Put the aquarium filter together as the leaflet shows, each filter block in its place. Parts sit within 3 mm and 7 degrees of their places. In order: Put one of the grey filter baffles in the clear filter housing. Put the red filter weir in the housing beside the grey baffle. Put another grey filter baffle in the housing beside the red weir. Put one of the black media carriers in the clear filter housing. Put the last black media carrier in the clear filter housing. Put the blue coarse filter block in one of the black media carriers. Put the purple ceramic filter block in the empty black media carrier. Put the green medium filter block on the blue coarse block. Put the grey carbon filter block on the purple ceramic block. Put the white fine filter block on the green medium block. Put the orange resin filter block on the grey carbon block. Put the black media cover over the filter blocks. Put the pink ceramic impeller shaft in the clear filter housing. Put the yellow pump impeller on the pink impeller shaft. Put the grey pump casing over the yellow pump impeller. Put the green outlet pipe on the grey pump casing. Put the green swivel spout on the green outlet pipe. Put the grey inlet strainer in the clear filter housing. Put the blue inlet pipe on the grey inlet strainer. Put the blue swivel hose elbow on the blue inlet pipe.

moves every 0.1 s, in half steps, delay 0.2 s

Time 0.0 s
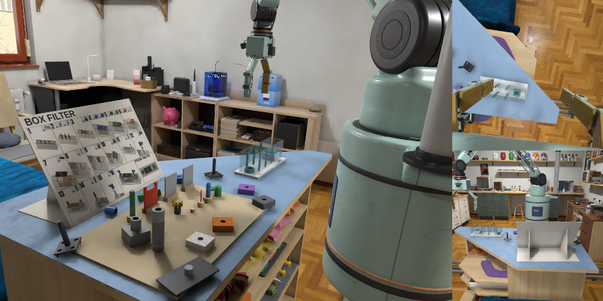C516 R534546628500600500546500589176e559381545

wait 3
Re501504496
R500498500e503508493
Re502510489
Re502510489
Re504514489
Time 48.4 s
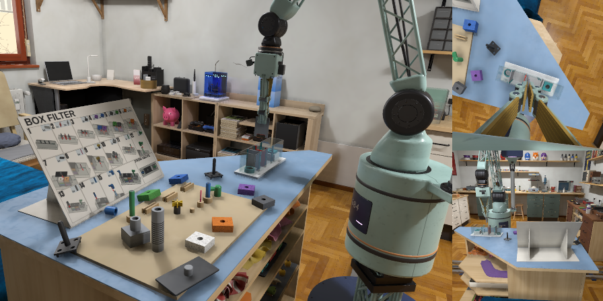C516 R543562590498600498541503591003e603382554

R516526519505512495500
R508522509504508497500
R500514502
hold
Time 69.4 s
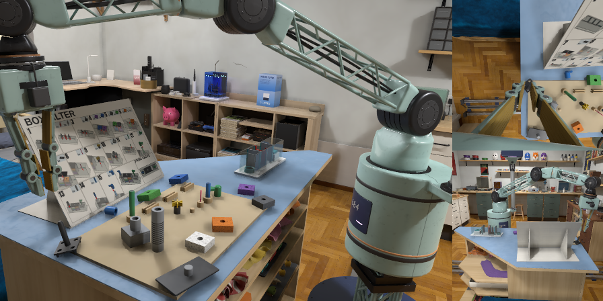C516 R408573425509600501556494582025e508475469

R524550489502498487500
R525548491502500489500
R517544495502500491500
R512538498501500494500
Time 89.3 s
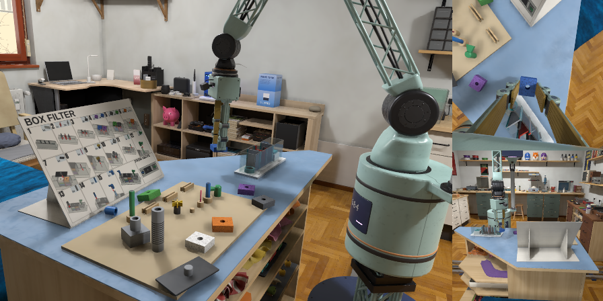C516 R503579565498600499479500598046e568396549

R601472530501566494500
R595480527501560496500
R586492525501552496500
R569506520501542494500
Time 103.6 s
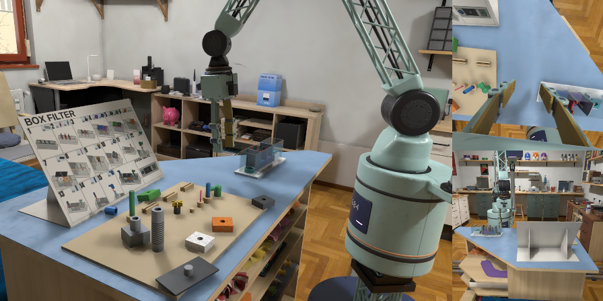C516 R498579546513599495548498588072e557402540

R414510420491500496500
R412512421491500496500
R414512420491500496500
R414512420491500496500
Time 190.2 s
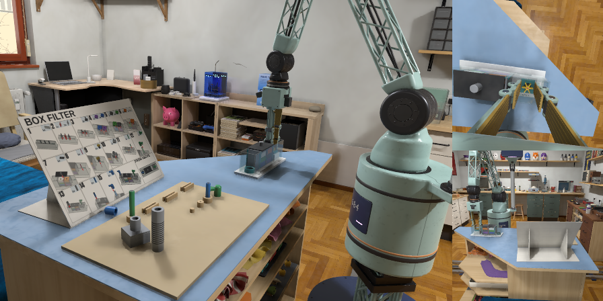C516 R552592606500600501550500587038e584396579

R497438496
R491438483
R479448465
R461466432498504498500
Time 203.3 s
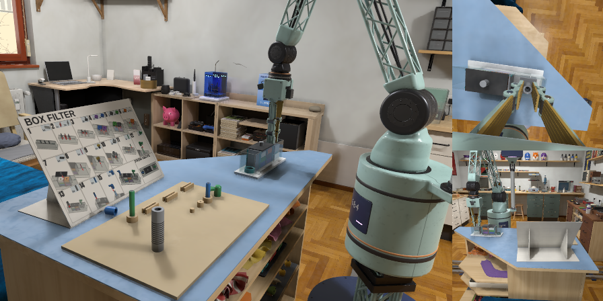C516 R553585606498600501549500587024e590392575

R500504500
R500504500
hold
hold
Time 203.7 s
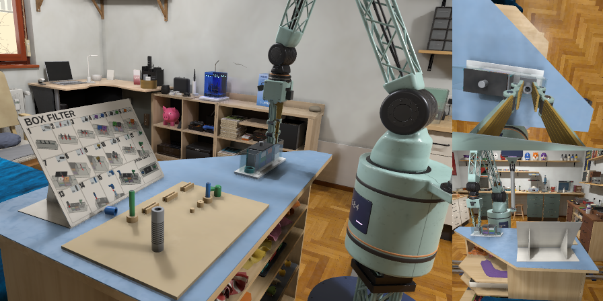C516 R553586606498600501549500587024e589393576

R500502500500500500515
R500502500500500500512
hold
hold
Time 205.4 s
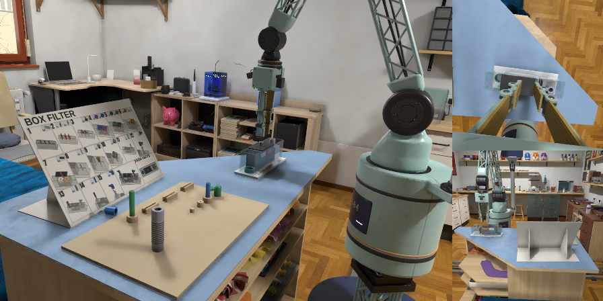C516 R536572583500600503549498587036e591386555

R417500385
R417498385
R417498385492498501500
R417498385
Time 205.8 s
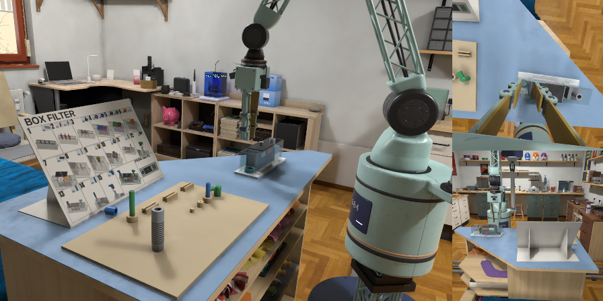C516 R520572561500600503549497587036e583388543

R417500385
R417498385494498503500
R417498385
R417500385
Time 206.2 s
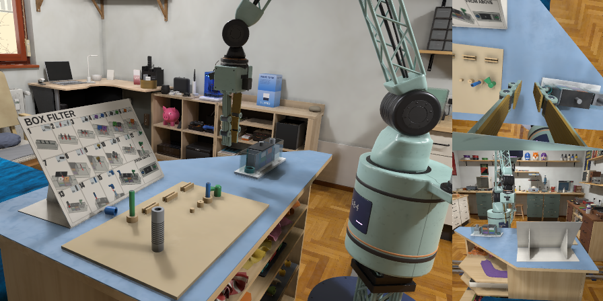C516 R503571538500600503548497588036e574392531

R417498385
R417500385
R415498384494498503500
R415500386
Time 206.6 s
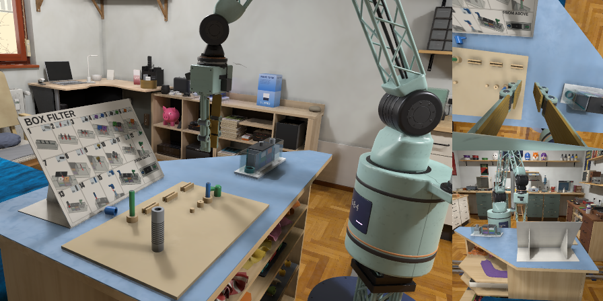C516 R487570515501600503548497588036e564397520

R415498386
R415500386
R417500385494498503500
R418500387
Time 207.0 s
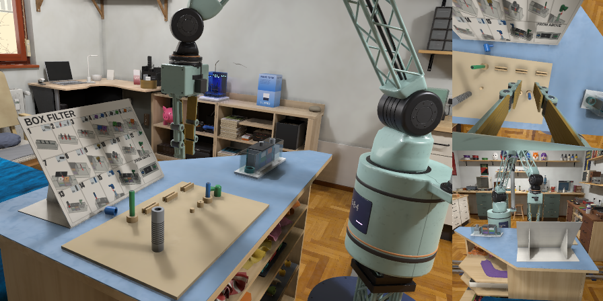C516 R468569489501600502547497588036e554404508

R421500391
R429504401
R437510414
R451514432
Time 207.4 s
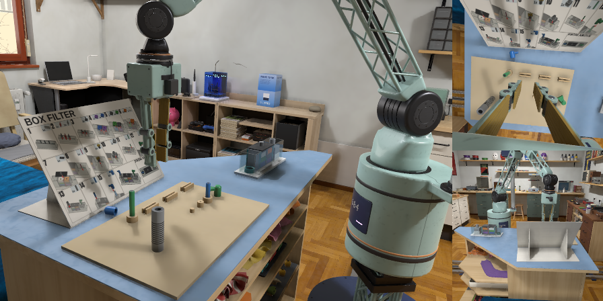C516 R454569470501600502546498589036e544414496

R460518449
R473520466496498503500
R486520482
R495514493
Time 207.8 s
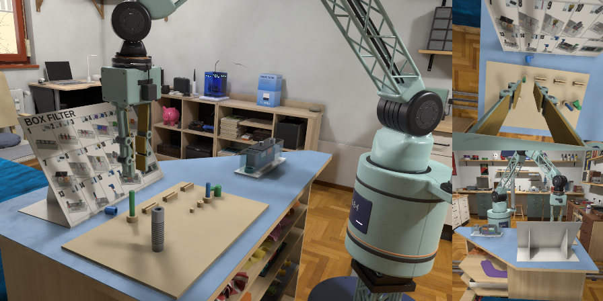C516 R446572459501600502546498589036e538422490

R498506498
hold
hold
hold
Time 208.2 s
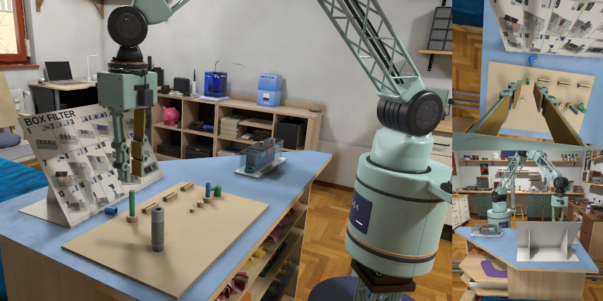C516 R445574458500600501546499589036e537423489

R500516502
R501532504
R501546504
R500544502
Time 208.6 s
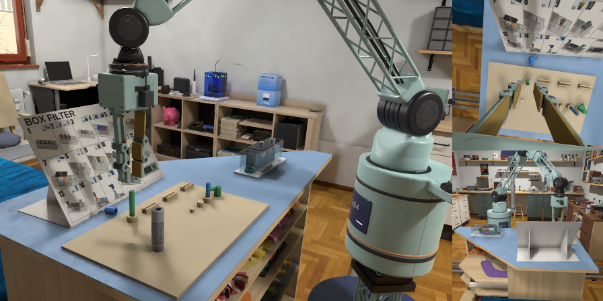C516 R445577459500600500546500589036e536424489

R500542500
R500538500
R500530500
R502524500
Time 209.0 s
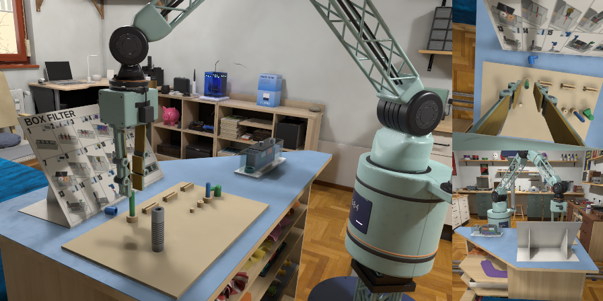C516 R445585459500600500546500589036e533427488

hold
R500504500
hold
hold
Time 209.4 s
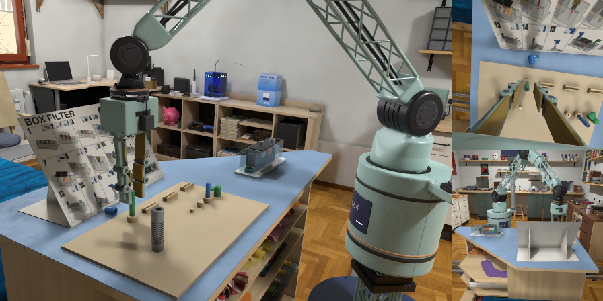C516 R445588459500600500546500589036e532429488

hold
R500500500500500500464
hold
hold
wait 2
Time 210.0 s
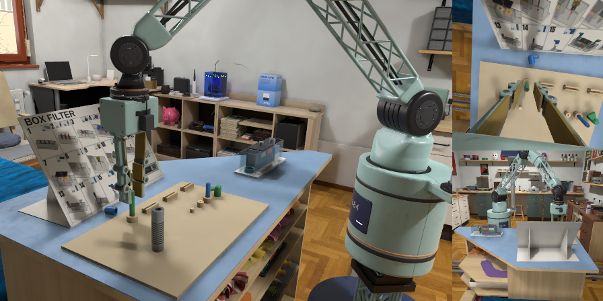C516 R445588459500600500546500589023e532429488

hold
hold
hold
R500486500
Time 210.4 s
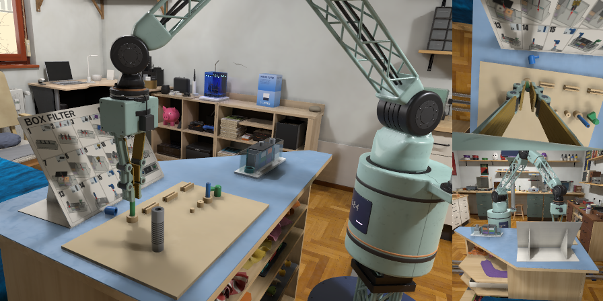C516 R445588459500600500546500589012e532429488

R500472500
R502458502
R508456509
R525454534
R544458563
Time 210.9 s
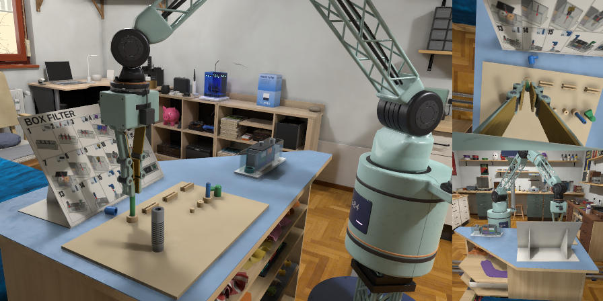C516 R446583459499600500546500589012e535425489

R564466590
R577474606
R582478613
R582480613
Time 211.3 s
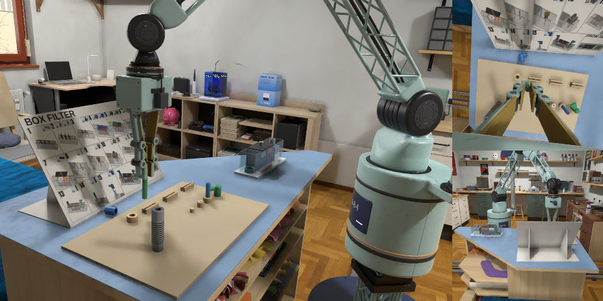C516 R458574476498600499545502589012e546412500

R582482613
R582482613
R582484613
R582482613
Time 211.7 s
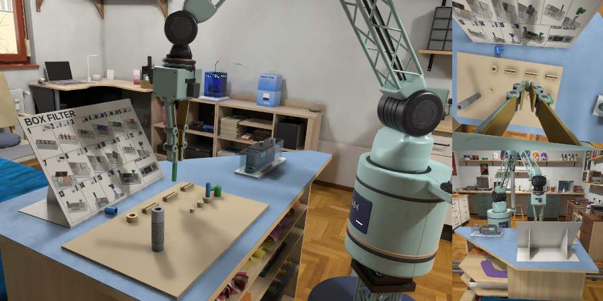C516 R474570499498600499546502589012e558401513

R580482613
R582482613
R580482613
R580482613
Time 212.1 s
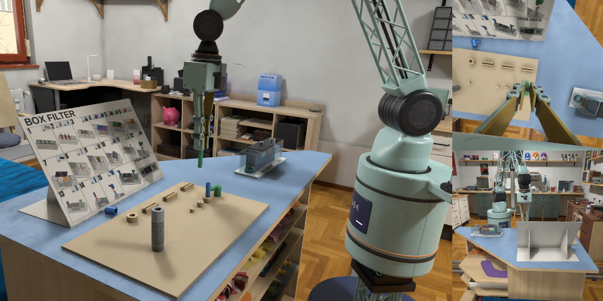C516 R489567519498600498545502589012e570393525

R583482615
R583484615
R580484613
R580482613
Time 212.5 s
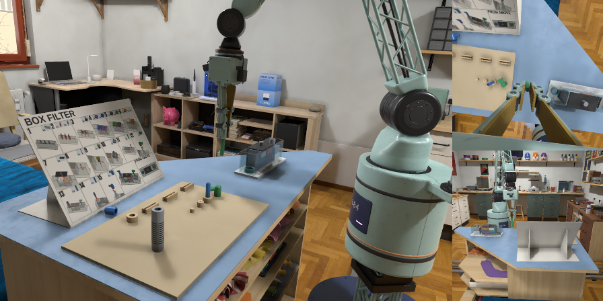C516 R506564542498600498545503589012e584387536

R582482613
R583482615
R580484613
R577484610
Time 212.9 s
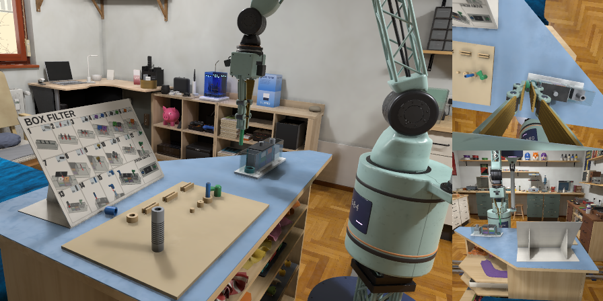C516 R522560565498600498545503589012e597383545

R577488608
R575492606
R569500597
R561506584
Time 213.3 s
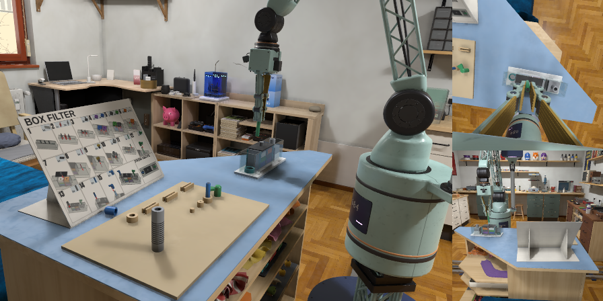C516 R540557590497600498545503589012e606381552

R547516566
R534524551
R518526529
R508522513504500497500
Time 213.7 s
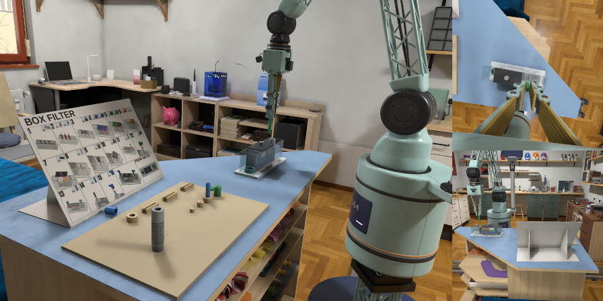C516 R550559603498600498546502589012e608382559

R501512504
hold
hold
hold
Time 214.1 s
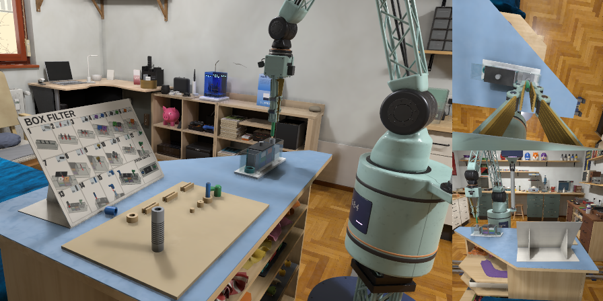C516 R552562606500600500546500589012e606383561

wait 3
R502502500
R504506499502500500500
R504508499504500499500
R504510497
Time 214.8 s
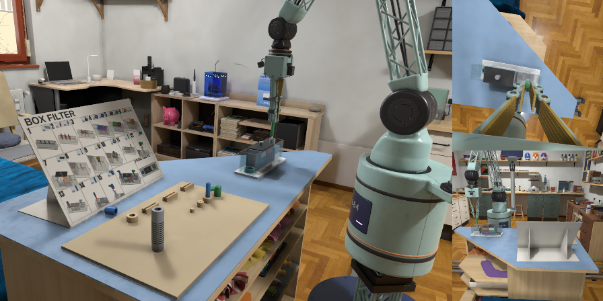C516 R552563606500600500546500589012e606383561

R504510497
R502512500
R502510500
R500510500
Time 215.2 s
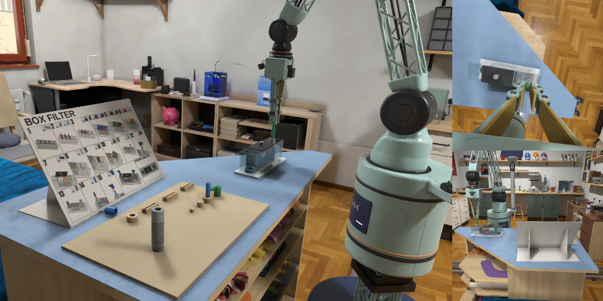C516 R553565606500600502546498589012e605383562

R500510500
R500512500
R500512500
R500510500
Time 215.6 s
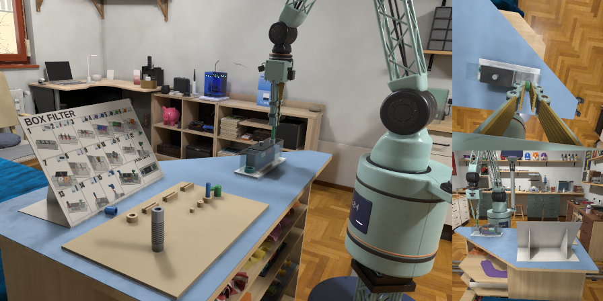C516 R553567606500600502546498589012e603384563

R500510500
R500510500
R498512500
R500510500
